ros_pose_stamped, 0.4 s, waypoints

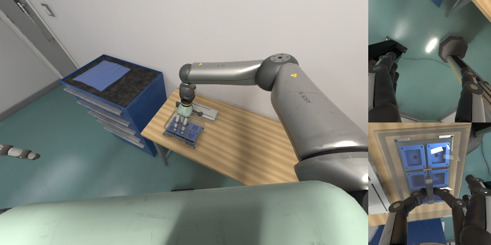R 543 -36 126, -7 6 -100, -86 50 9, 7, tips 0 -13 144, 23 77 145, 0 12 146, -23 78 145. L 266 474 406, 0 0 -100, 0 -100 0, 126, tips 0 76 145, 23 -74 147, 0 -74 147, -23 -74 147. Base. Camera 126 -2 729, 56 -4 -83, -7 -100 0
right_pose: {position: {x: 0.5431, y: -0.0362, z: 0.1264}, orientation: {x: 0.501, y: -0.865, z: -0.041, w: 0.015}}
right_gripper: {position: 0.0066}
right_thumb: {thumb_x: 0.0000, thumb_y: -0.0128, thumb_z: 0.1439}
right_index: {index_x: 0.0230, index_y: 0.0772, index_z: 0.1451}
right_middle: {middle_x: 0.0000, middle_y: 0.0115, middle_z: 0.1463}
right_ring: {ring_x: -0.0230, ring_y: 0.0784, ring_z: 0.1451}
left_pose: {position: {x: 0.2661, y: 0.4743, z: 0.4061}, orientation: {x: 1.000, y: 0.000, z: -0.001, w: 0.001}}
left_gripper: {position: 0.1261}
left_thumb: {thumb_x: 0.0000, thumb_y: 0.0757, thumb_z: 0.1449}
left_index: {index_x: 0.0230, index_y: -0.0741, index_z: 0.1465}
left_middle: {middle_x: 0.0000, middle_y: -0.0741, middle_z: 0.1465}
left_ring: {ring_x: -0.0230, ring_y: -0.0741, ring_z: 0.1465}
base: {forward: 0.0000, left: 0.0000, turn_left: 0.000}

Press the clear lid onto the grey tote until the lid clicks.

right_pose: {position: {x: 0.5436, y: -0.0311, z: 0.1176}, orientation: {x: 0.501, y: -0.864, z: -0.041, w: 0.013}}
right_gripper: {position: 0.0000}
right_thumb: {thumb_x: 0.0000, thumb_y: 0.0172, thumb_z: 0.1252}
right_index: {index_x: 0.0230, index_y: 0.0781, index_z: 0.1452}
right_middle: {middle_x: 0.0000, middle_y: -0.0337, middle_z: 0.1123}
right_ring: {ring_x: -0.0230, ring_y: 0.0782, ring_z: 0.1452}
left_pose: {position: {x: 0.2659, y: 0.4737, z: 0.4065}, orientation: {x: 1.000, y: 0.000, z: -0.001, w: 0.001}}
base: {forward: 0.0000, left: -0.0002, turn_left: 0.000}
